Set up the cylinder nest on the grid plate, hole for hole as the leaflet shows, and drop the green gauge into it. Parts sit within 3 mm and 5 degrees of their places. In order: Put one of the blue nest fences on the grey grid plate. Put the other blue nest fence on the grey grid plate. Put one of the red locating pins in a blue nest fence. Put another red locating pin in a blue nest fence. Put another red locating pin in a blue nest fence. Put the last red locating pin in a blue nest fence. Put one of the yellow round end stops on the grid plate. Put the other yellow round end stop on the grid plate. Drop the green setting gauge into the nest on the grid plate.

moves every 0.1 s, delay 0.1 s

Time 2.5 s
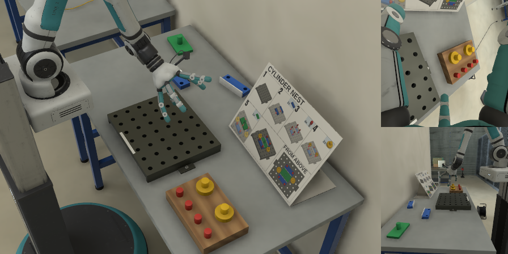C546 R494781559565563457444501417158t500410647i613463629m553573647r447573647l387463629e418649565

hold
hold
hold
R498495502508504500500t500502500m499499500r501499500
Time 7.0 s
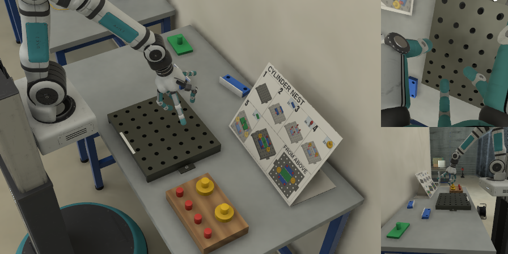C546 R488793571531595507406529518068t500458646i613463629m525534646r476534646l387463629e393666550

R500519499e500520500
R500519499e499520500
R500518499e498521500
R500515499e496521499
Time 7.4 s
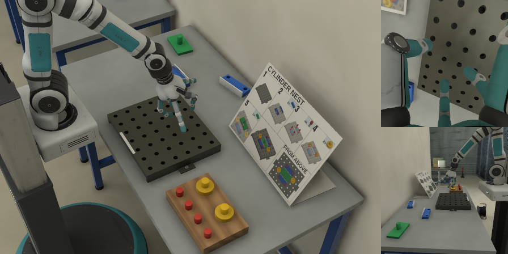C546 R488802571531595507406529518068t500458646i613463629m525534646r476534646l387463629e393675550

R500510499e495516499
hold
hold
hold
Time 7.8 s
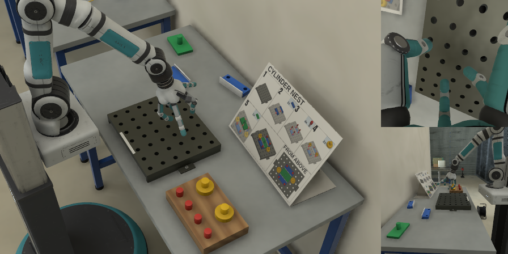C546 R488805571531595507406529518068t500458646i613463629m525534646r476534646l387463629e391681550

hold
R499501499
R500501501501502500500
R507503511504509501500
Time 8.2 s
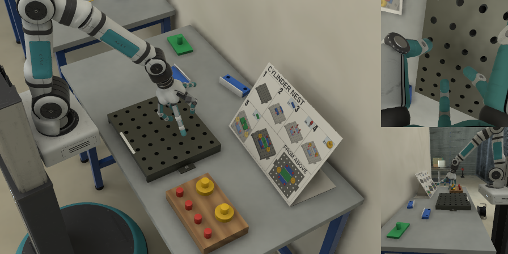C546 R488805571531595507406529518068t500458646i613463629m525534646r476534646l387463629e392681550

R516506523507518501500
R524510534510526502500
R528511541513532503500
R530511544514534503500
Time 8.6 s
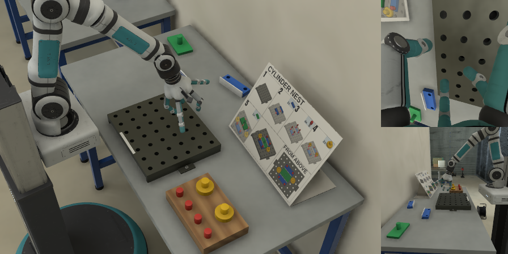C546 R496808582531595509416523549068t500458646i613463629m525534646r476534646l387463629e400682553

R530511544515534503500
R529511544515535504500
R529511544514535505500
R529511544513534506500
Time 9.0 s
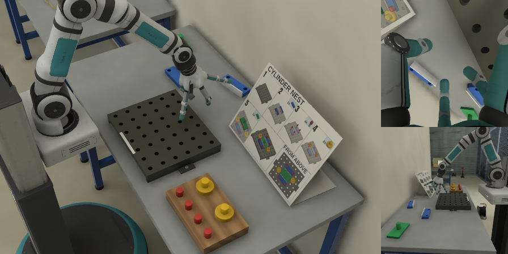C546 R508814602530595512451504587068t500458646i613463629m525534646r475534646l387463629e416688561

R530511543511535508500
R530511543509535510500
R530511544508535511500
R530511544506536511500
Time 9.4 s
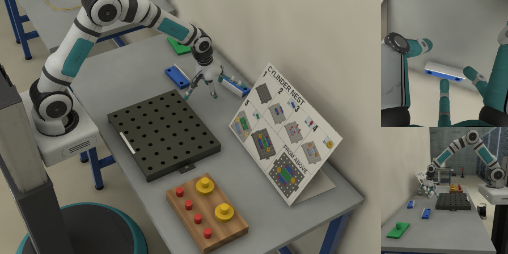C546 R521819622524597511502488599068t500458646i613463629m525534646r476534646l387463629e431698573

R530510543505535511500
R527510539504532510500
R524508535502529508500
R521507531501526507500
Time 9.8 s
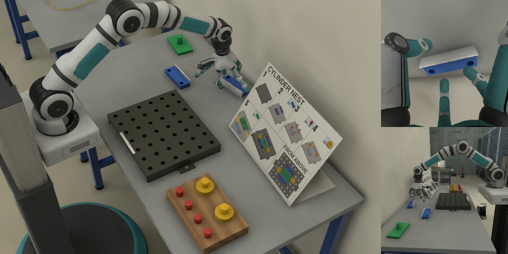C546 R533824640512599507552487585068t500458646i613463629m525534646r475534646l387463629e445717585

R518505526501522506500
R513504517501515504500
R506501508501507501500
hold
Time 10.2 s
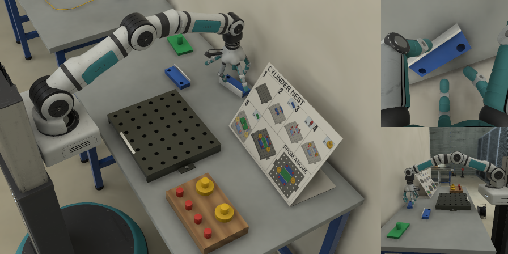C546 R540827650506600505574493567068t500458646i613463629m525534646r475534646l387463629e453736592

hold
hold
R501506498501499499500
R501512498501498499500
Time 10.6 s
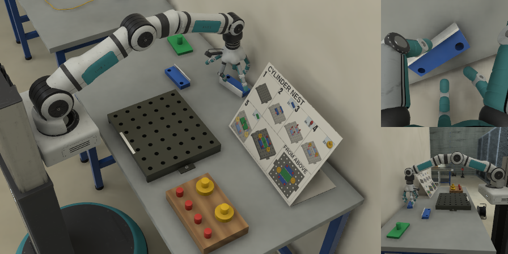C546 R540827650506600506574492566068t500458646i613463629m525534646r475534646l387463629e453736593

R500518498
R500521499
R500518499
R500512499
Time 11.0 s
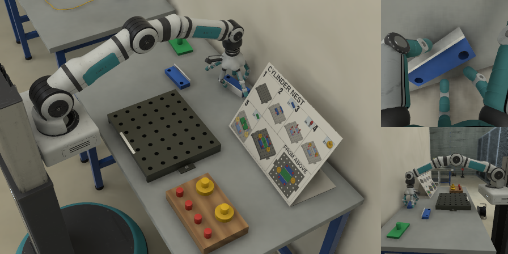C546 R540835650507600506573491567068t500458646i613463629m525534646r475534646l387463629e454739593

R499505499
hold
hold
hold
hold
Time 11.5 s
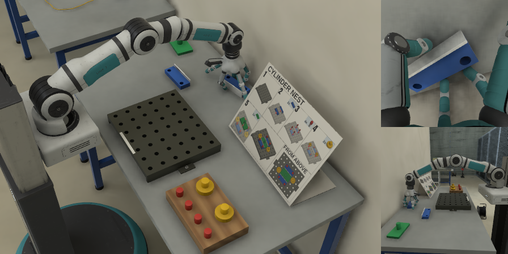C546 R540837650507600506573491567068t500458646i613463629m525534646r475534646l387463629e455741593

R500498499
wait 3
Rt500503500m498497500r502497500
Rt500507500m496495500r504495500
Rt500509500m494492500r506492500
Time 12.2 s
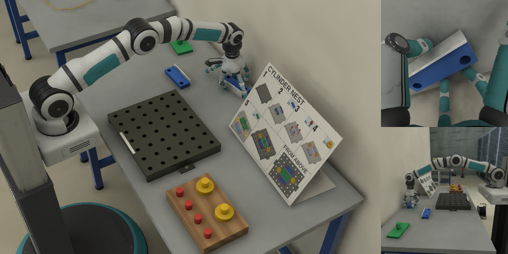C546 R540837650507600506573491567065t500460646i613463629m524532646r476532646l387463629e455741593

Rt500510500m494491500r506491500
Rt500499500m493491500r507491500
Rt500506498m498496498r502497498
Rt500517493i497501503m493490494r506490494l503501503
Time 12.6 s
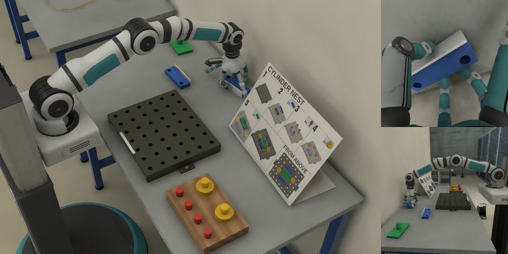C546 R540837650507600506573491567051t500463647i613463629m518526648r482526648l387463629e455741594

Rt500528486i494502505m490485490r510485490l506502505
R499495499t500529485i493503506m489482489r511482489l507503506
R500488499i494502505m490480490r511481490l506502505
R496480495i494502505m491480490r510480490l506502505
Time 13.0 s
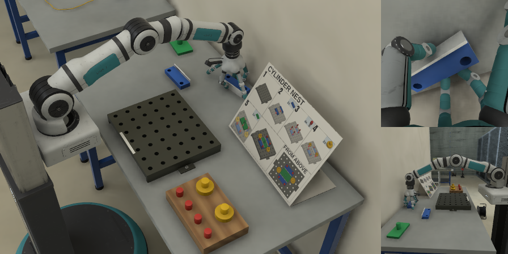C546 R540837650507600506573491567048t500466646i607465634m516526645r483526646l393465634e455741593

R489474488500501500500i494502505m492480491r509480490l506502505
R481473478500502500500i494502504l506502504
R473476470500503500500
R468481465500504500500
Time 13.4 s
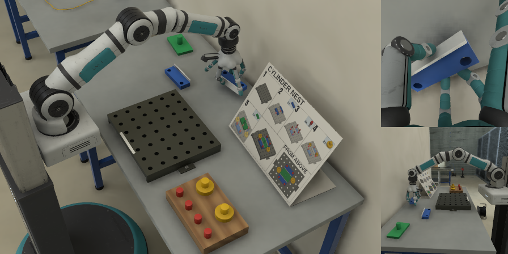C546 R535827644507600506575490566048t500466646i600468640m516526645r483526646l400468640e451729590

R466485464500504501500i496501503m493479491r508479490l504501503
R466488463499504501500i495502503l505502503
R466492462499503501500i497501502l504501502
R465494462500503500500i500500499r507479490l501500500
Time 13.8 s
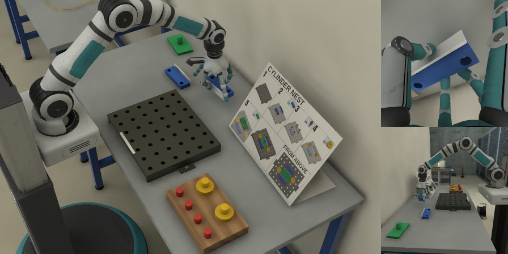C546 R520822628508600506578490561047t500466646i595469643m516526645r485526645l404469642e440710581

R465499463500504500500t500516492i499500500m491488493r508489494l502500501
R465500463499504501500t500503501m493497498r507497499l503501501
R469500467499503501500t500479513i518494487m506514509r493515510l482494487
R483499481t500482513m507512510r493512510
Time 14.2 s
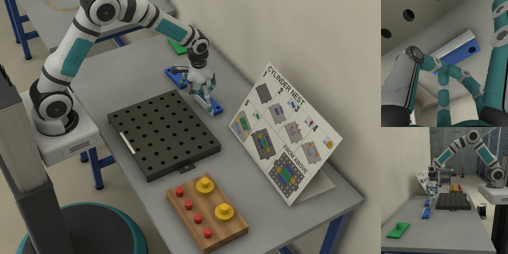C546 R506821612508600506581490557002t500492636i595469643m507507638r493507638l407469643e430698572

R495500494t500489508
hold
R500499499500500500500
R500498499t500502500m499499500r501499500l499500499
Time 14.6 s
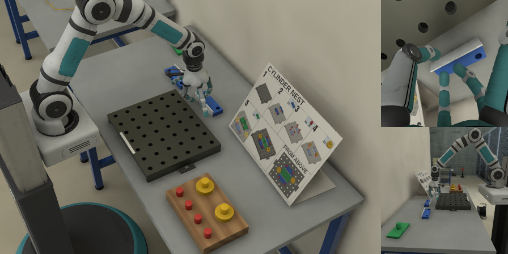C546 R503821610508600505582491557030t500477647i612463630m514518647r486519647l388463630e427695570

R507502504501501499500t500498500m501502500r499502500
R516506511501502499500t500494500m503505500r497505500
R523509516499502500500t500490500m505508500r495508500
R525510518498503502500t500489500m507509500r494509500
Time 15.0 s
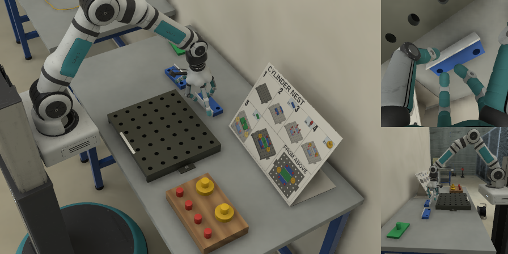C546 R508823613509599506583490555037t500473647i612463630m515521647r485521647l387463629e430697571

R520509515498502503500t500489500m507510500r493509500
R514505510499501503500t500490500m507509500r493509500
R507501504
hold
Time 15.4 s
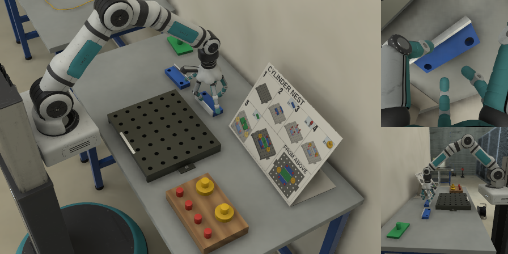C546 R516826619504600503584495553063t500460647i612463630m523532647r477532647l387463629e438705577

R499499499
hold
hold
hold
R499506498500501500500
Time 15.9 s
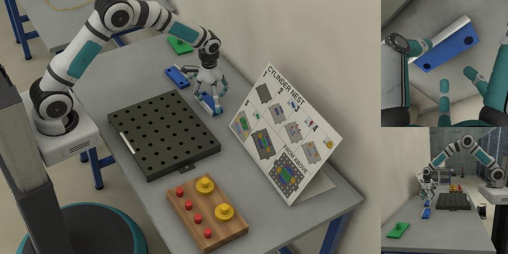C546 R516826619505600503584494553068t500458647i612463630m525534647r475534647l387463629e439706577

R499512498
R499519498
R499522499
R499518499
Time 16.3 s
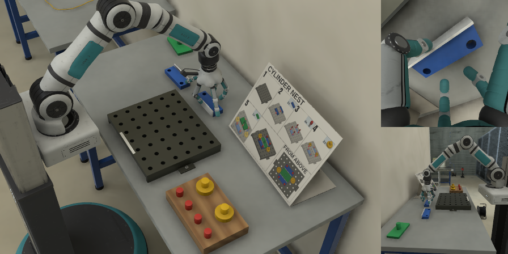C546 R516831619505600503585495552068t500458647i612463630m525534647r475534647l387463629e440708578

R500512499500500500500
R500505499
hold
hold
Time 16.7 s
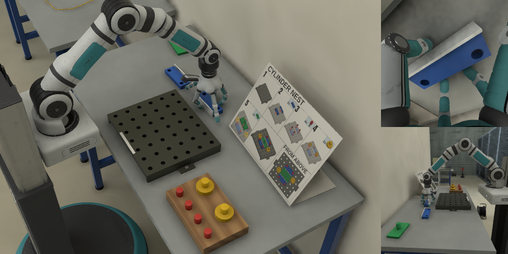C546 R516838619504600503585495552068t500458647i612463630m525534647r475534647l387463629e443711579

Rt500502500m499499500r501499500
Rt500505500m497496500r503496500
Rt500508500m495493500r505493500
Rt500510500m493491500r506491500
Rt500511500m493491500r507491500
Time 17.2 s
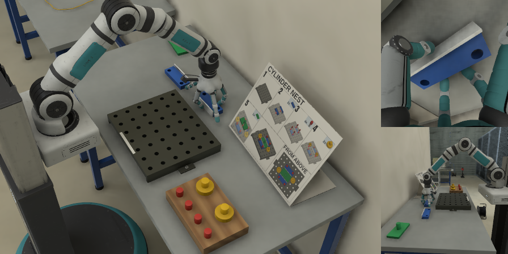C546 R516838619504600503585495552057t500464647i612463630m521529647r479529647l387463629e443711579

Rt500502500m498498500r502498500
Rt500511495i499501501m496492496r505492496l503501502
Rt500521489i496501504m491485491r509485491l506502505
R499498499t500528484i494502505m487480488r513480488l506502505
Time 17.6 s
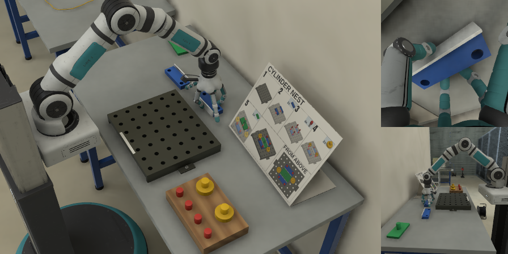C546 R516838619504600502585495553051t500466647i612464630m519527647r481527647l389464631e443711579

R499492499t500527485i494502505r512481489l506502505
R499484498t500527486i494502505m490480490r510481490l506502505
R493476490i494502505r509480490l506502504
R486470480i494502504l506502504
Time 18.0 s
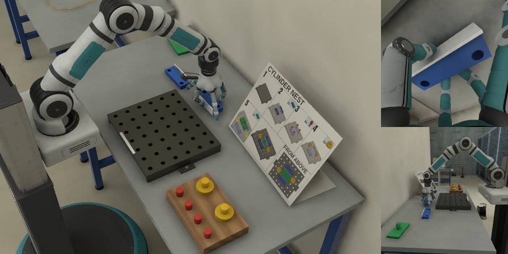C546 R515834618504600503585495553049t500467646i605466636m517527646r483527646l396466637e442709579

R477473469500501500500t500526487i494502504m491479490l506502504
R471481461l507502504
R467490457500501501500i495502503r508479490l507502504
R465495457500502501500i495502503m492479489l506502504
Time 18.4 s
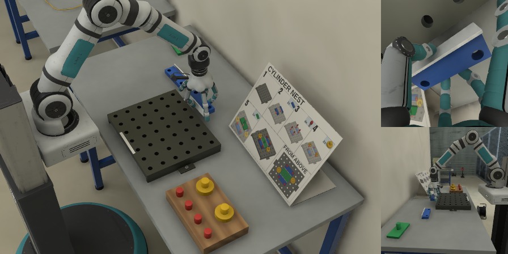C546 R505825604505600503585494552049t500467646i598468641m517527646r483527646l404469641e432698571

R463499459l505502503
R463500463499501500500i496501502r507479490l504502502
R469500471
R477500480m493479490
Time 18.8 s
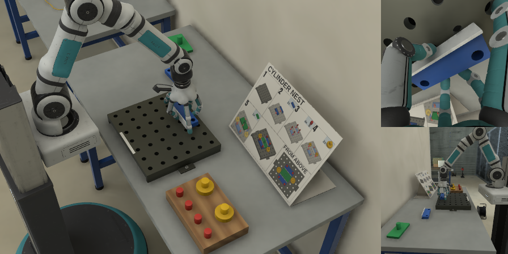C546 R490825587505600503587494550049t500467646i593470644m517526646r482526646l410471645e421690562

R488500490i498501501
R496499496
Ri498501501m494478490
hold
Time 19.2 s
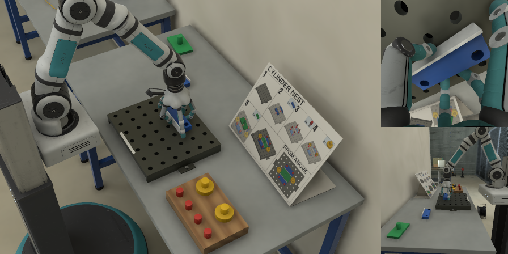C546 R485825584505600502586495550049t500466646i591471645m517526646r482526646l411471645e417688559

R499499500t500527486i498500500r506479490
R499501500499501501500
R500504500
R500504500499500501500m495478491r505479491
R500502499
